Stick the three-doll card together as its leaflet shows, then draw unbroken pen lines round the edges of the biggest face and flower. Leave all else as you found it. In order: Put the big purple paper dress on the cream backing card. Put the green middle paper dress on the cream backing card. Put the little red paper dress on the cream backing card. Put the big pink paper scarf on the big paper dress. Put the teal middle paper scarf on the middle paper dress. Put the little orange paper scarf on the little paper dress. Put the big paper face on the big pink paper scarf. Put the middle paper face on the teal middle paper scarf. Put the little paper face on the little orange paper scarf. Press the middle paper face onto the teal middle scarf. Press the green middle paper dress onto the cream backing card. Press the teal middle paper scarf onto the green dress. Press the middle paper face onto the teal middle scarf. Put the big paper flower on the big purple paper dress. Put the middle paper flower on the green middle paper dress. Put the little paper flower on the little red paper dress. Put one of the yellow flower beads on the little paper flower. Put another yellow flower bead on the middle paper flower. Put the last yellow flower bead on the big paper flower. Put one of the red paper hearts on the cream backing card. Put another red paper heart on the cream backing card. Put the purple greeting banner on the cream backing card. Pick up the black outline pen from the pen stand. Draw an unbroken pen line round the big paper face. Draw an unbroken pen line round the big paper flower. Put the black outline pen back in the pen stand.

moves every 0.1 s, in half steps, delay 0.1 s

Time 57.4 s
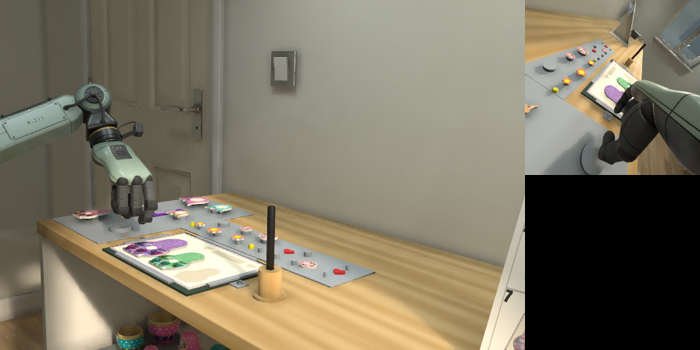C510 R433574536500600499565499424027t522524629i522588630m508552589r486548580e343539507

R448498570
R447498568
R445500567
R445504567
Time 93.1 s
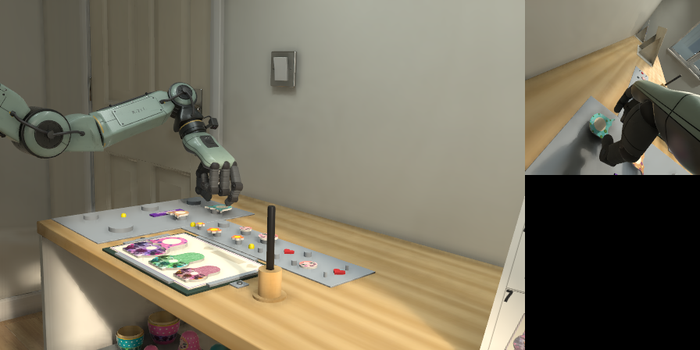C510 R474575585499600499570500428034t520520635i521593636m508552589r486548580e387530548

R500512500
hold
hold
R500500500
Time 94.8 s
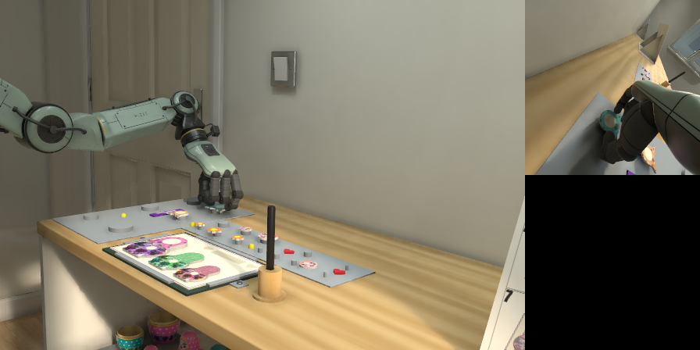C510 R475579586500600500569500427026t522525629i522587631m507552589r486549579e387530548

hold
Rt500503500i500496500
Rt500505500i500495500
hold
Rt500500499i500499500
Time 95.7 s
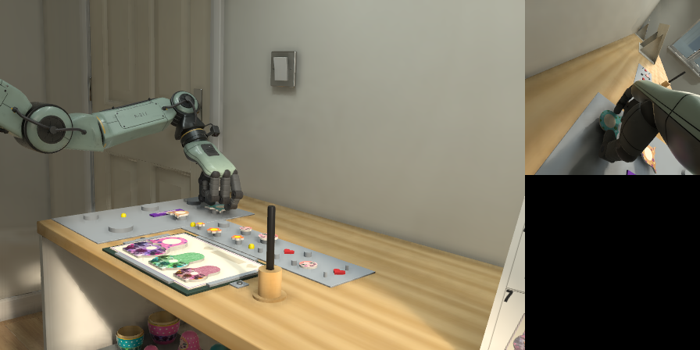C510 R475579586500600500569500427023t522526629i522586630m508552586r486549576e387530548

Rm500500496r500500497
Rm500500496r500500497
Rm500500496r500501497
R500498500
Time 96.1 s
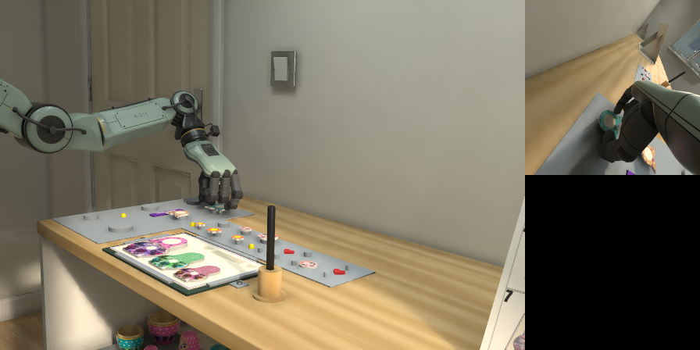C510 R475579586500600500569500427023t523526629i522585630m508552581r486549572e387530548

R500494500m500500496r500501497
R500492500
R498488499t500507498m500501497r500501497
R498486495
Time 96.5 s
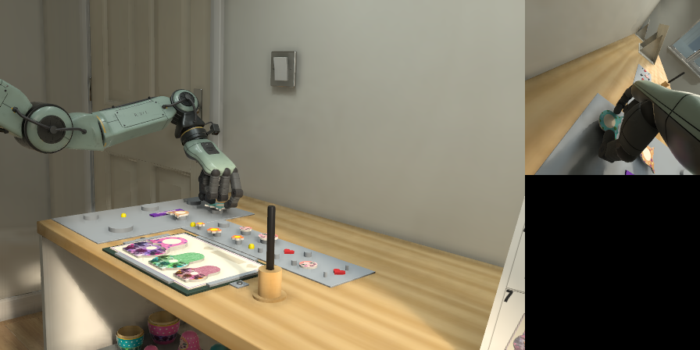C510 R475577586500600500569500427023t523526629i522585630m508552577r486550569e387530548

R498486490
R499488479
R499492466
R498498454
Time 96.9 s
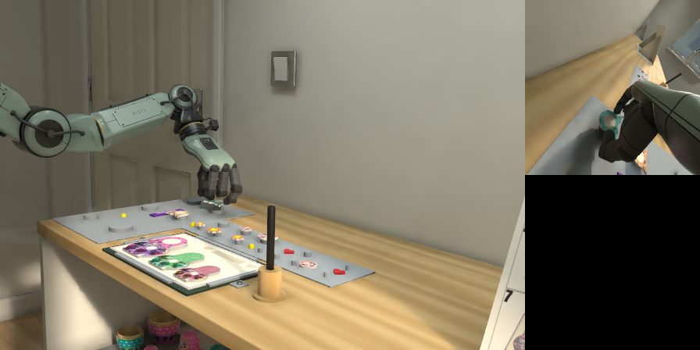C510 R474575581500600500569500427024t523526629i522585630m508553577r486551568e386533545

R497502443
R496502434
R494502426
R492502420500502500500
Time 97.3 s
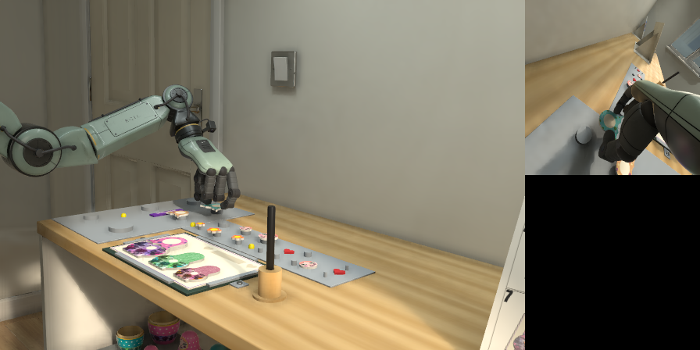C510 R473575567500600500569500427024t523526629i522585630m508553577r486551568e383543537

R493502419
R495500418
R494500417
R494498417497502501500
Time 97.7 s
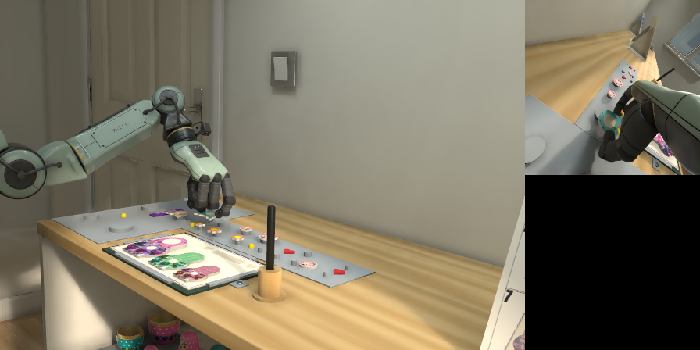C510 R472575548500600500568500427024t523526629i522585630m508553577r486551568e380551526

R493498419
R492498420
R494500421
R496500420
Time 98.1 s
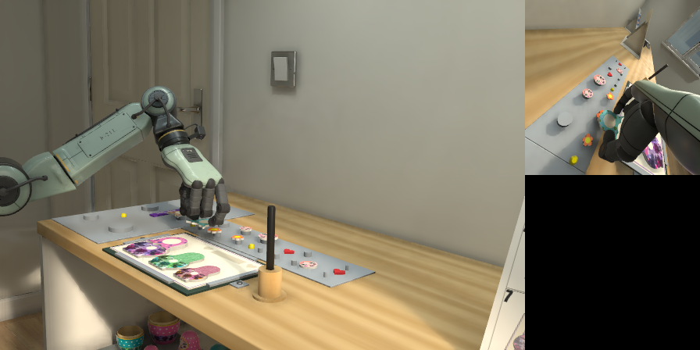C510 R470575530500600500568500426024t523526629i522585630m508553577r486551568e377556517

R496498420500502500500
R494496420
R492498420
R491500422
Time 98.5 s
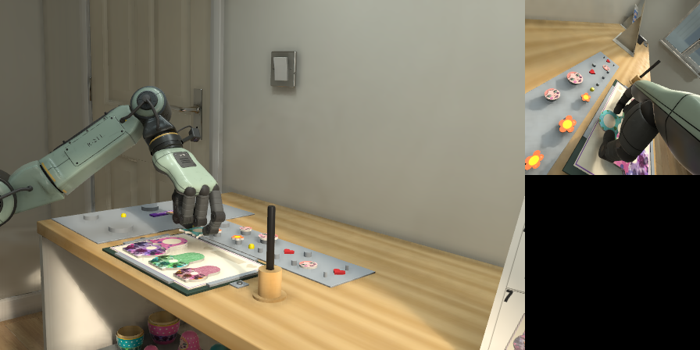C510 R469574513500600500567500426024t523526629i522585630m508553577r486551568e374560509

R493500428
R496502438
R498504448498502499500
R498506463
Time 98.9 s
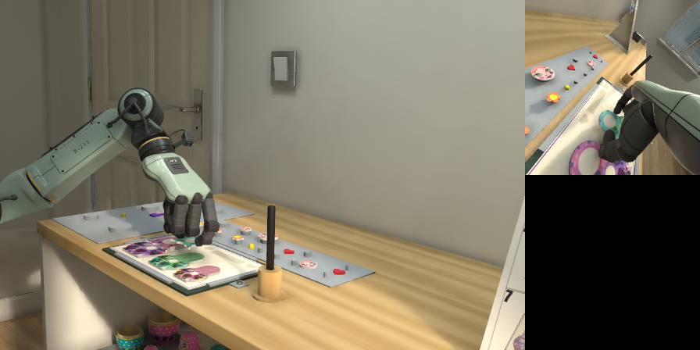C510 R468575498500600500567500426024t523526629i522585630m508553577r486551568e372562502

R498512477
R499516488
R499512497
R498508499
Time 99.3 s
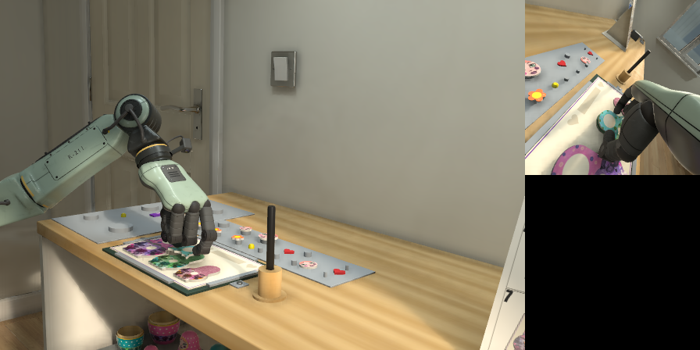C510 R467578495500600500567500425024t523526629i522585630m508553577r486551568e370563501

R498506499
R498504499
R500502500
hold
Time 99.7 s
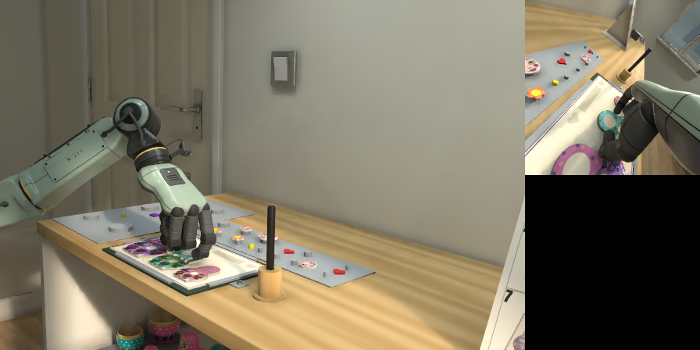C510 R467579495500600500566500425024t523526629i522585630m508553577r486551568e370563501

hold
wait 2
R502500501504500497500
hold
R500500500504500497500
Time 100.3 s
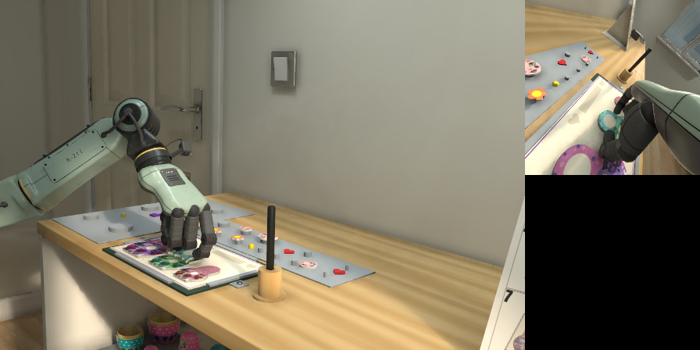C510 R467579495501600501566500425024t523526629i522585630m508553577r486551568e369564501

hold
R500500500501500498500
hold
Rt499507498m500501499r500501500
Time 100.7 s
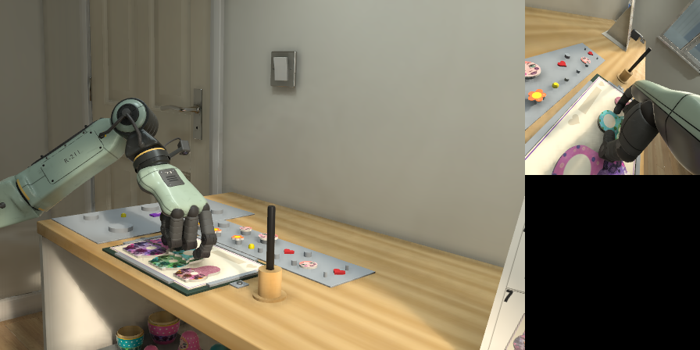C510 R468579495503600502566500425024t523526629i522585630m508553577r486551568e369564500

hold
hold
R500502500
R500504500
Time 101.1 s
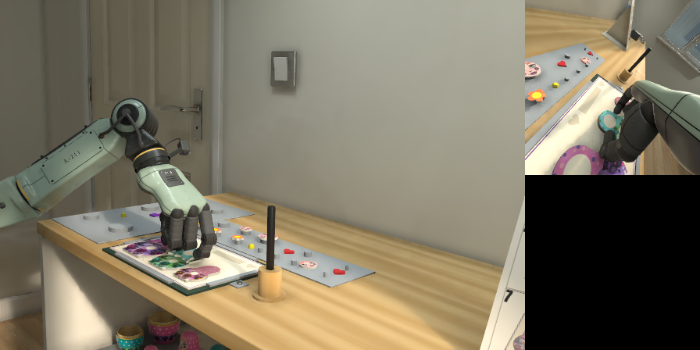C510 R468579495503600502566500425024t521526629i522585631m508554576r486552568e369564500

R500504500
hold
R500502500
hold
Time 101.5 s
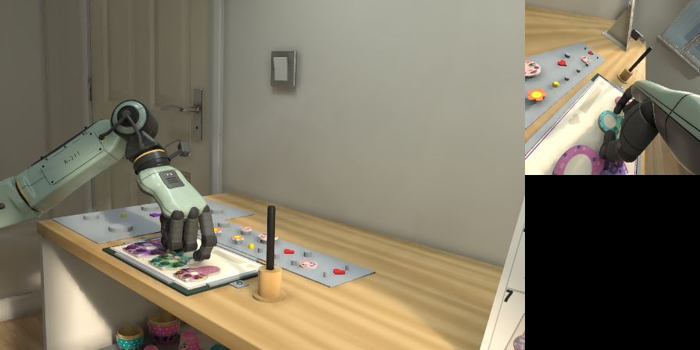C510 R468579495503600502566500425024t521526629i522585631m508554576r486552568e368564500

R502502501
R502504501
hold
hold
hold
hold
R499504502
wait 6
R498502499
R500500500
hold
R499498502
hold
hold
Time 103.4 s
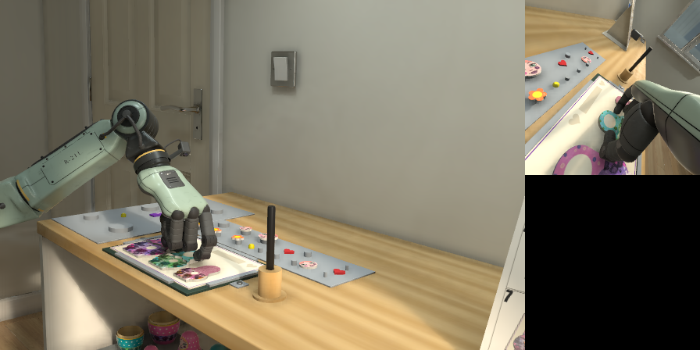C510 R468579495503600502566500425024t521526629i522586631m508554576r486552568e369564500

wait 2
Rt501503499i501497499
Rt499500500i500499500
Rt500499500i500501500
hold
Rt500498500i500502500
Rm500499506r500498505
Rt501499500m500498509r500499506
R500498500m500498509r500499506
R500496500m500500507r500499506
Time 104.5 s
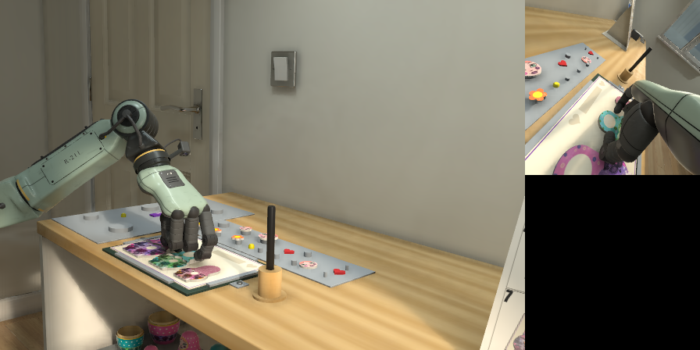C510 R468579495503600502566500425026t522524629i522588631m508552583r486550573e369564500

R500494500m500501505r500498505
R501492498r500499504
R501490498
R499488502m500500501
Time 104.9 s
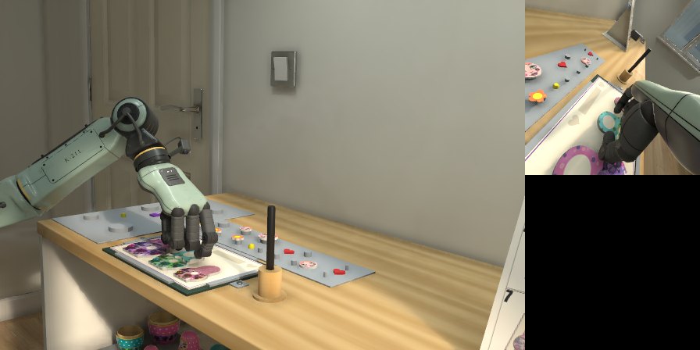C510 R468578495503600502566500425027t522524629i522588631m508553589r487548579e369564500

R499488506r500500501
R501490516
R502492532
R501496549499498502500
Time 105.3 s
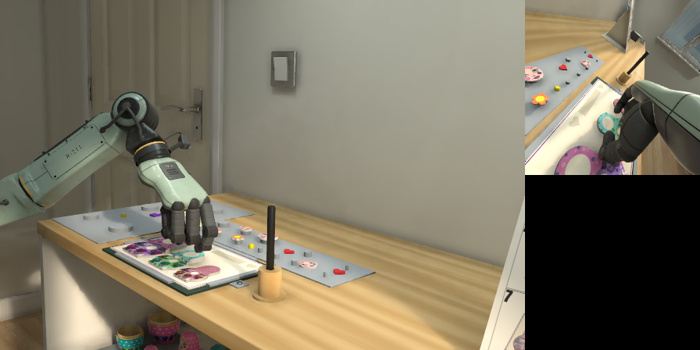C510 R468575498503600502567500425027t522524629i522588631m508553590r486549580e371563502

R500498564
R499500575499498502500
R499500584499496502500
R500502591499496502500
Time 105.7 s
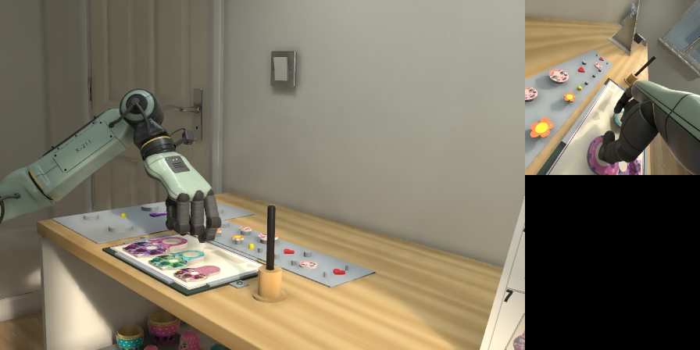C510 R468575513502600501568500426027t522524629i522588631m508553590r486549580e373561509

R499504593499496502500
R499504590
R497502589499498502500
R493500588499498502500
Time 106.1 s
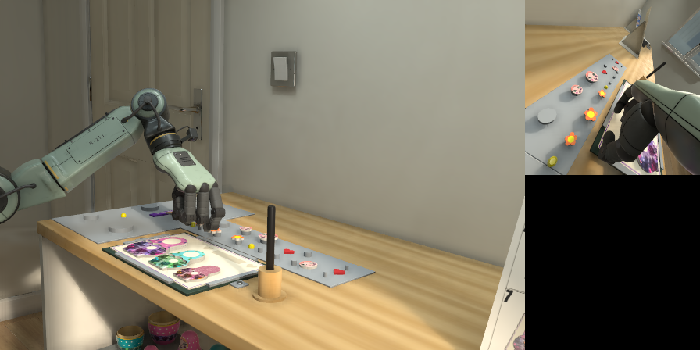C510 R468576533500600500569500428027t522524629i522588631m508553590r486549580e375557519

R484500588
R473500584500502500500
R459498580500504500500
R456496572502506501500
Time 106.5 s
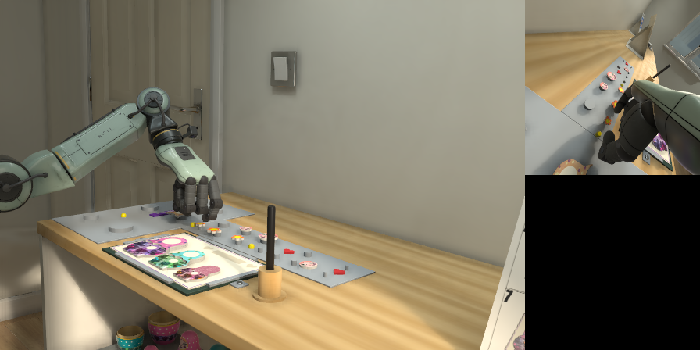C510 R463576552500600499569499427027t522524629i522588631m508553590r486549580e374554528

R457498566502506501500
R462500555500504500500
R469502545500504500500
R480502532
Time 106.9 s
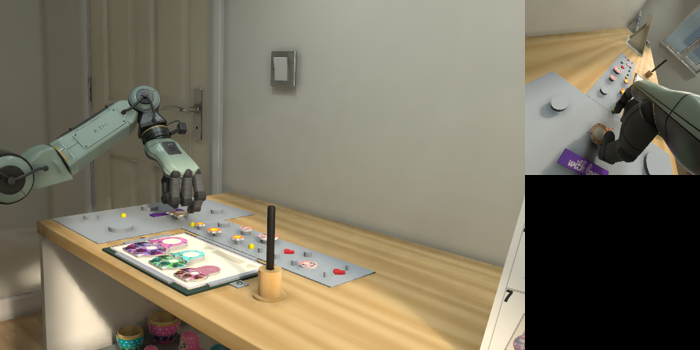C510 R454576566500600499566499425027t522524629i522588631m508553590r486549580e371553535

R489506517
R497508507
R499504502
hold
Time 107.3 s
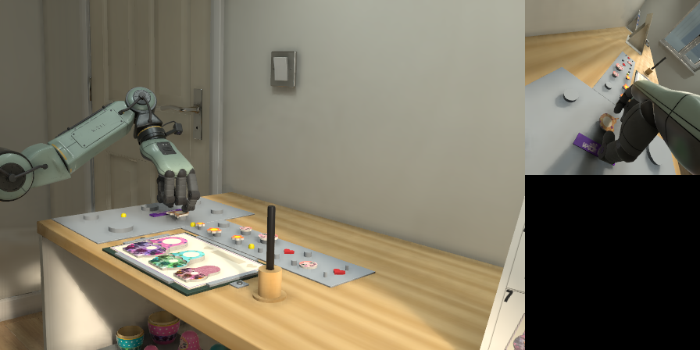C510 R452577570500600499565499424027t522524629i522588631m508553590r486549580e370552536

hold
hold
R503502499500502500500
R503506499
R503506499
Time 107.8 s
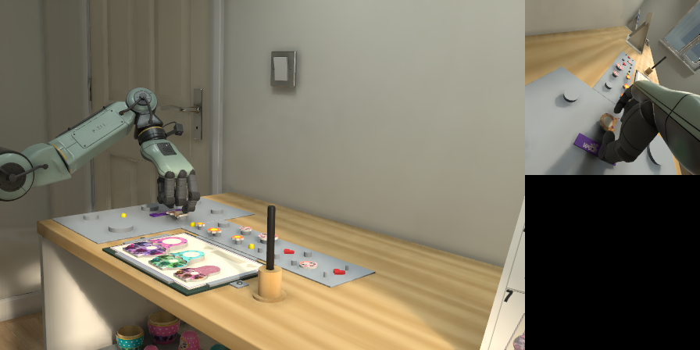C510 R452577570500600499565500424027t522524629i522588631m508553590r486549580e371552536

R501508498
R501508498
R501506498
R501504498
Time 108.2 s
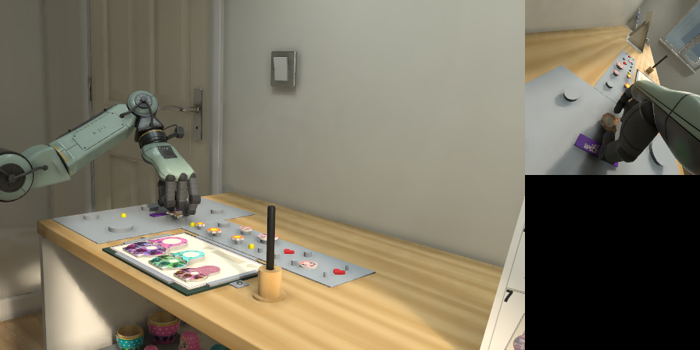C510 R453579569500600499565500424027t522524629i522588631m508553590r486549580e370553535

hold
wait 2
Rt500504500i500496500
Rt500506500i500495500
Ri500495500
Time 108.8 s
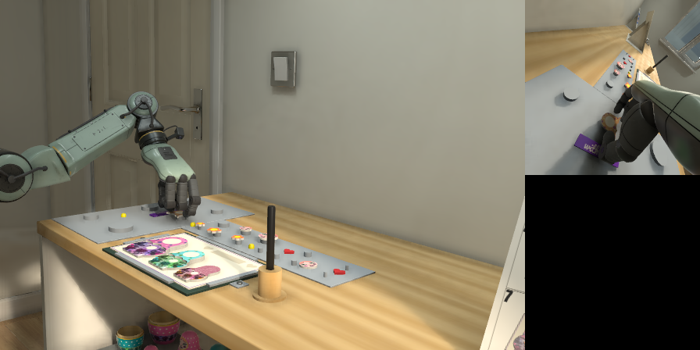C510 R453579569500600499565500424024t522526629i522586631m508553590r486549580e370553535

Ri501495500
Rt500502500i501495500
Ri501495500
Rt500499499i500498499
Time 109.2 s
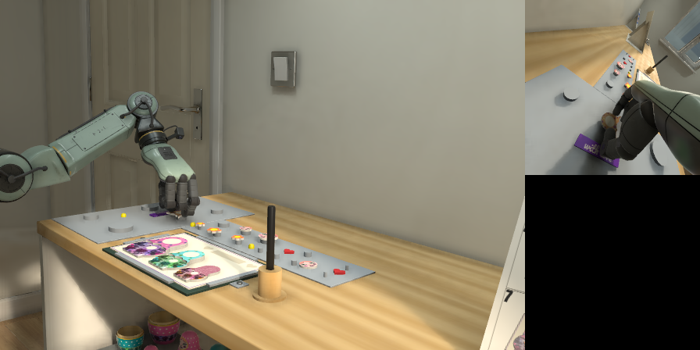C510 R453579569500600499565500424017t522530630i523580631m508553590r486549580e370553535

Rt500502498i500497498m500500498r500500498
Rt501505497i501495497m500499496r500500496
Rt501505498
Rt500506498i501493497m500500496r500500496
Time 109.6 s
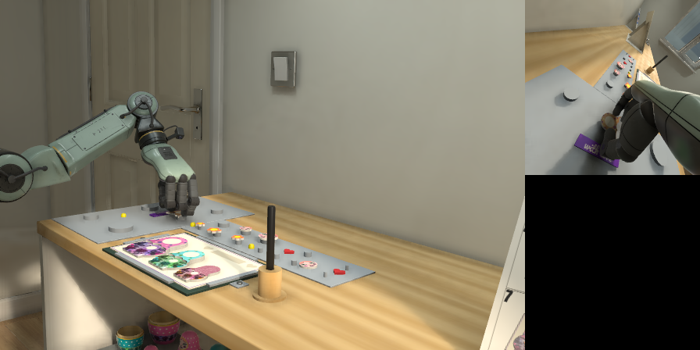C510 R453579569500600499565500424017t523530629i523581631m508552587r486549577e370553535

Rm500500496r500500497
Rm500500496r500500497
Rm500500496r500501497
hold
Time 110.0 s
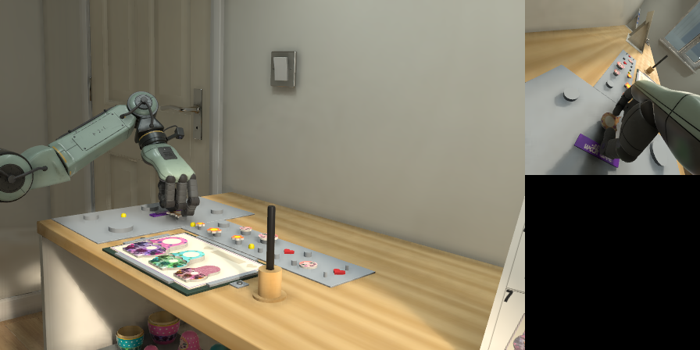C510 R453579569500600499565500424017t523530629i523580631m508552582r487549573e370553535

R500498500m500500496r500501497
R500492500
R500488500m500501497r500501497
R500488500
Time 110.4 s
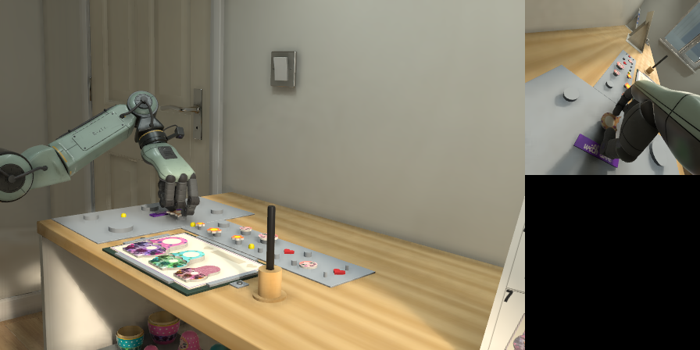C510 R453578569500600499565500424017t523530629i523580631m508552577r486550570e371552535

R502488496
R503488488m500501499r500501499
R507490477
R508494464
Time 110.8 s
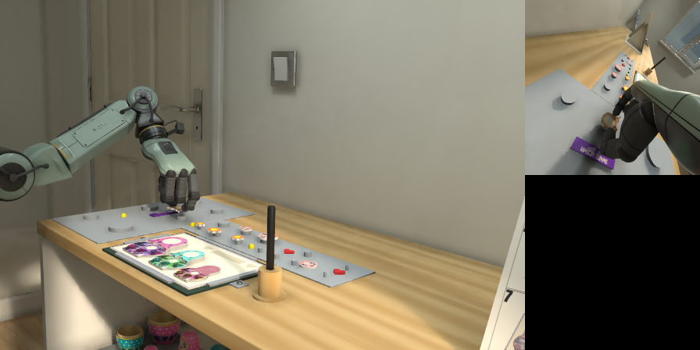C510 R453576567500600499565500424018t523530629i523580631m508554576r486551568e371552534

R512496452500502500500
R514498444
R518500435
R521500428
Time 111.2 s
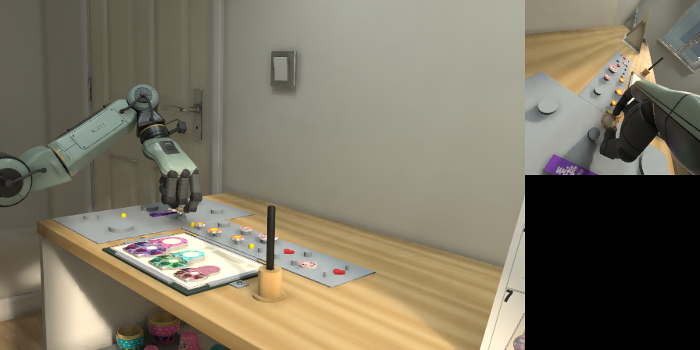C510 R456575556500600500564500423018t523530629i523580631m508554576r486552567e372555528

R521500424
R522502422
R523500420
R520500421
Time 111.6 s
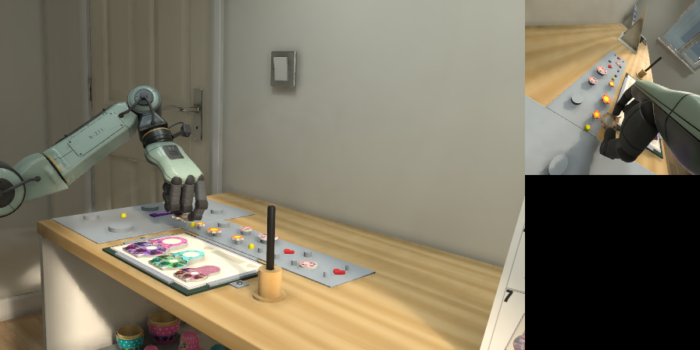C510 R461575539500600500564500423018t523530629i523580631m508554576r486552567e373558520

R520500423
R520498421
R520498421
R520500421
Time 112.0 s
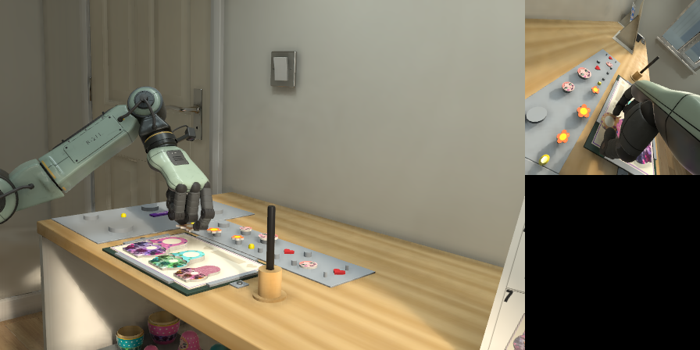C510 R466575521500600500564500423018t523530629i523580631m508554576r486552567e374560512

R520500423
R521498424500502500500
R522498422
R522498422
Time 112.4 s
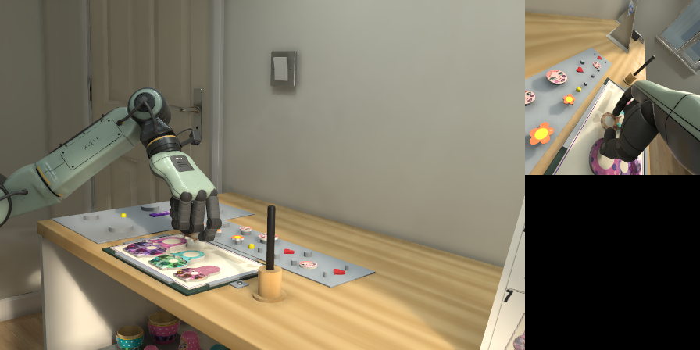C510 R470575504499600500564500423018t523530629i523580631m508554576r486552567e376560505

R521498424
R521496430
R519498438
R514502449
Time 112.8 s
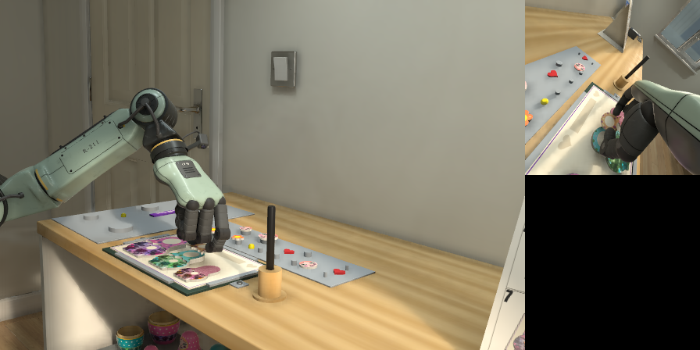C510 R475574488499600500564501423018t523530629i523580631m508554576r486552567e378559498

R509506462
R504508473
R503510484
R501512494
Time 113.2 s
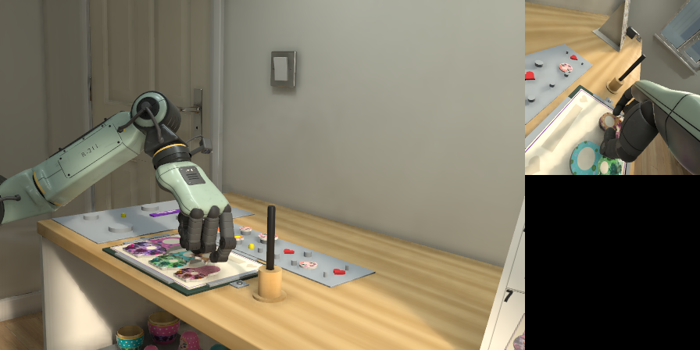C510 R477576480499600500564500423018t523530629i523580631m508554576r486552567e379559495

R498510499
R499508502
R500506500
hold
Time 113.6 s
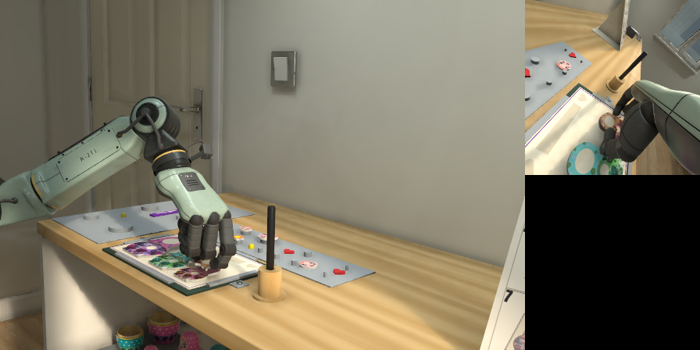C510 R477578480500600500564500423018t523530629i523580631m508554576r486552567e378559495

R500500500
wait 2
R500500500501500498500
hold
R498502499504502497500
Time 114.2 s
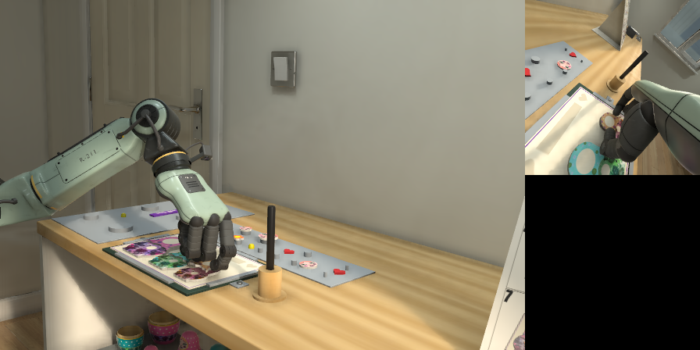C510 R477578479500600500563500423018t523530629i523580631m508554576r486552567e377559495

R500504500505502494500
R500504500
R498502499502500496500
hold
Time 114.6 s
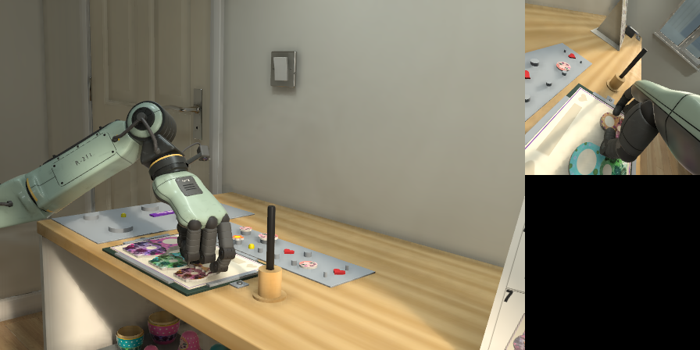C510 R477579479503600503563500422018t523530629i523580631m508554576r486552567e376561495

hold
hold
hold
hold
R500500500
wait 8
R498500499
hold
hold
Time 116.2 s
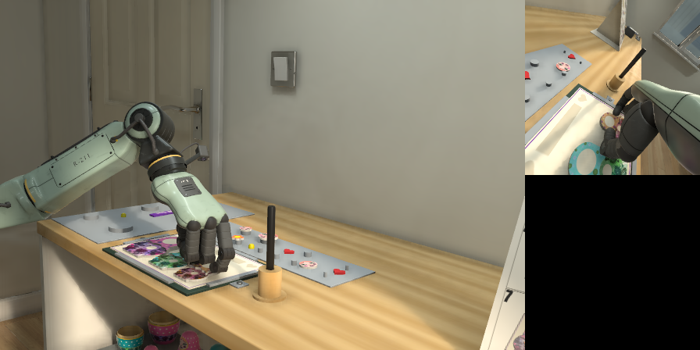C510 R477579479504600503563500422018t523530629i523580631m508554576r486552567e375561495

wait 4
R501502498
hold
R500502500
R500502500t498505497i501492497
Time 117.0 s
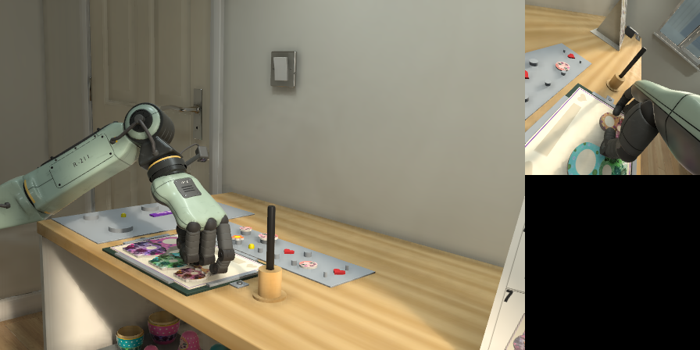C510 R477580479504600503563500422018t523530629i523580631m508554576r486552567e375561494

hold
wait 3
R499502502
hold
hold
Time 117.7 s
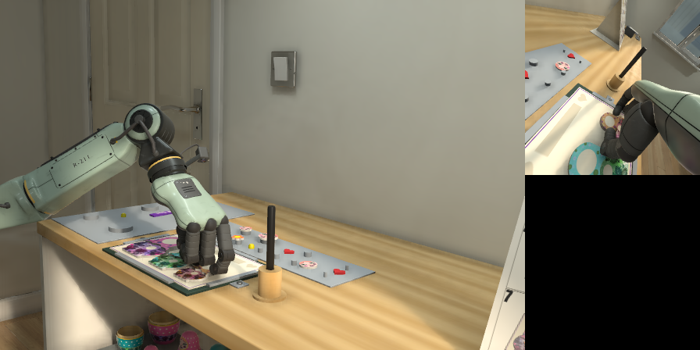C510 R477580479504600503563500422018t522530629i523581631m508554576r486552567e375561495

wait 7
R499500502
R499498502
hold
R500496500
hold
hold
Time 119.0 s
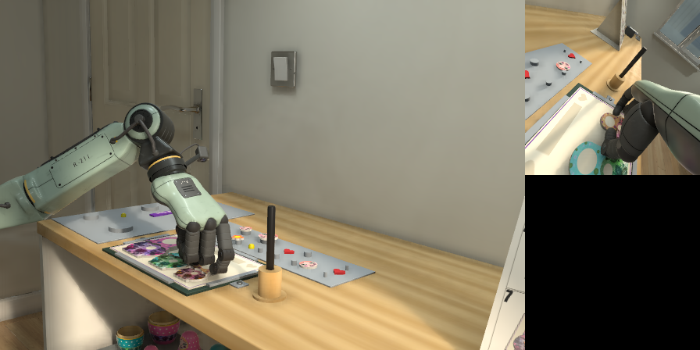C510 R477579479504600503563500422018t521531629i523581631m508554576r486552567e375561495

hold
R500496500
R500494500500502500500
R500496500500504500500
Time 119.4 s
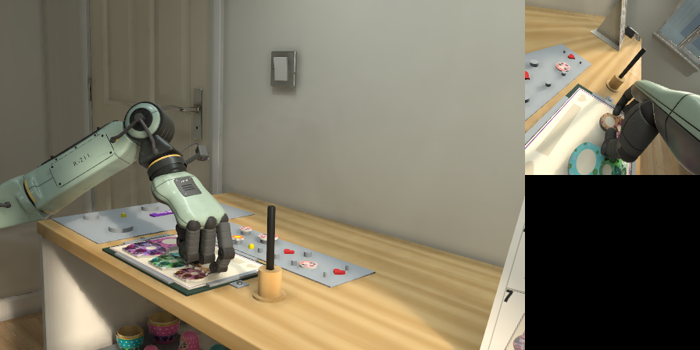C510 R477579479504600503562500422018t521531629i523581631m508554576r486552567e376561495

R502496501500506500500
R502498501500506500500
R500502500
R500504500t501505498
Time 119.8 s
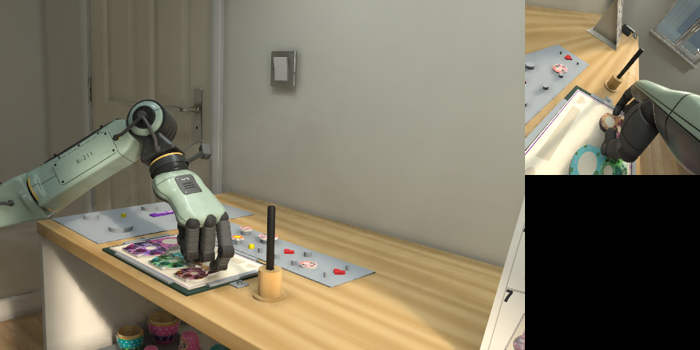C510 R477578479504600503560500420018t521531629i523581631m508554576r486552567e376560495

R500504500
hold
hold
hold
hold
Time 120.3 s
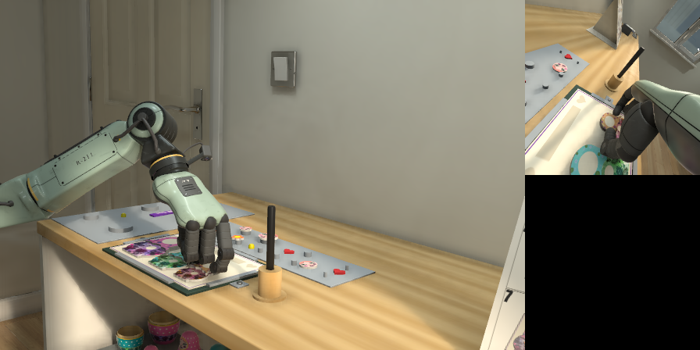C510 R477579479504600503560500420018t522530629i523581631m508554576r486552567e376560495

hold
R500502500
hold
R498502499
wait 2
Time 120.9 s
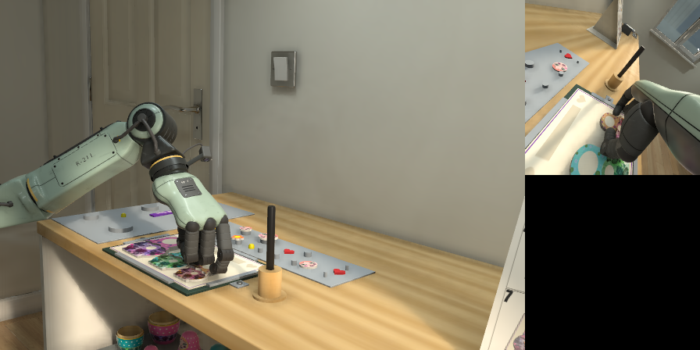C510 R477579479504600503560500420018t522530629i523581631m508554576r486552567e376560495

R500502500
hold
R499502502
hold
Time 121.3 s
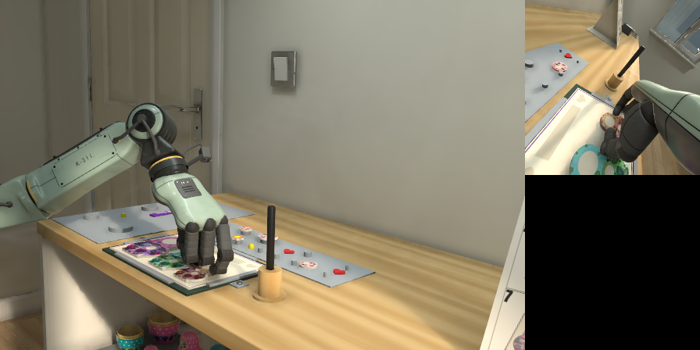C510 R477580479504600503560500420018t522530629i523581631m508554576r486552567e376560495

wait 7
R500500500
R500498500
hold
R502496501
hold
hold
hold
hold
